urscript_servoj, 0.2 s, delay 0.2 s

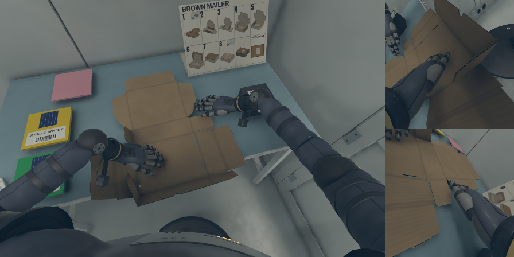R joints 41 17 -51 59 78 -51 -58, 588 -39 804, 4 13 -99, 32 94 13, 28, tips 56 104 74, 27 141 100, 4 153 102, -18 145 97, -40 122 85. L joints -8 47 -21 119 52 -70 -37, 325 245 812, -7 24 -97, -35 90 25, 31, tips 56 -104 74, 26 -143 97, 4 -157 96, -18 -145 98, -39 -123 85. Torso joints 778. Base. Head 7 58. Camera 116 8 1475, 52 6 -85, 12 -99 0
servoj([0.7227, 0.2920, -0.8898, 1.0266, 1.3667, -0.8881, -1.0096]) # right
rq_move(180) # right
set_thumb([0.056, 0.104, 0.074]) # right
set_index([0.027, 0.141, 0.100]) # right
set_middle([0.004, 0.153, 0.102]) # right
set_ring([-0.018, 0.145, 0.097]) # right
set_little([-0.040, 0.122, 0.085]) # right
servoj([-0.1428, 0.8271, -0.3653, 2.0736, 0.8995, -1.2216, -0.6473]) # left
rq_move(172) # left
set_thumb([0.056, -0.104, 0.074]) # left
set_index([0.026, -0.143, 0.097]) # left
set_middle([0.004, -0.157, 0.096]) # left
set_ring([-0.018, -0.145, 0.098]) # left
set_little([-0.039, -0.123, 0.085]) # left
set_torso([0.778])
set_base([0.000, 0.000, 0.0000])
set_head([0.1188, 1.0185])

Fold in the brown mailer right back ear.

servoj([0.7325, 0.2712, -0.8692, 0.9453, 1.4147, -0.9000, -1.1048]) # right
set_thumb([0.056, 0.103, 0.074]) # right
set_index([0.026, 0.144, 0.096]) # right
set_middle([0.005, 0.154, 0.102]) # right
servoj([-0.0994, 0.8053, -0.4104, 2.0482, 0.8443, -1.2941, -0.6116]) # left
rq_move(212) # left
set_thumb([0.056, -0.103, 0.075]) # left
set_index([0.027, -0.143, 0.098]) # left
set_middle([0.002, -0.139, 0.115]) # left
set_ring([-0.018, -0.145, 0.097]) # left
set_little([-0.040, -0.123, 0.084]) # left
set_base([0.000, 0.000, 0.0004])
